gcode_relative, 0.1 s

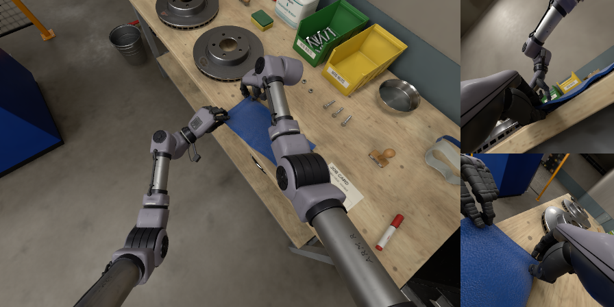R 710 -74 21, 0 0 -100, 67 74 0, 15, tips 16 33 124, 22 62 125, 5 63 125, -11 40 64, -27 38 58. L 615 19 20, 53 -70 -47, -29 37 -88, 1, tips 15 -34 126, 21 -50 125, 5 -50 126, -11 -40 64, -27 -38 58. Base. Camera 216 0 679, 36 0 -93, 0 -100 0

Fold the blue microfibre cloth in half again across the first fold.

T1 G91 G1 X0.0 Y0.3 Z-1.1 A0.0 B0.0 C0.0 S15.1
T1 M100 (little) 0.0 0.0 0.9
T2 G91 G1 X0.0 Y0.0 Z0.0 A0.0 B0.0 C0.0 S0.0
T2 M100 (ring) 0.0 0.0 -1.3
